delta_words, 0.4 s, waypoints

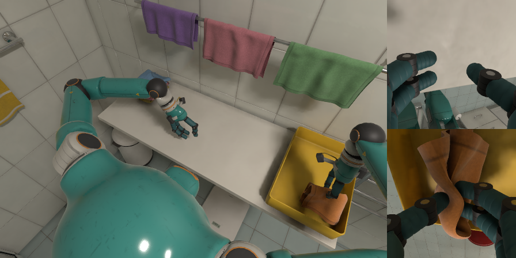R 425 698 269, -5 96 -26, 52 25 82, 4, tips 0 -11 144, 12 11 146, -12 10 146. L -31 715 525, 46 87 -19, 80 -49 -35, 30, tips 0 24 146, 12 -23 147, -12 -23 147. Base. Camera 1667, -2 79 61, 100 2 0

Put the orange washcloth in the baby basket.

R right 14 down 52 away 21 tipnear 4 tipleft 2 close 4t500511495i500489496m500490496 L right 0 close 1t500500500i500500500m500500500 B500500500
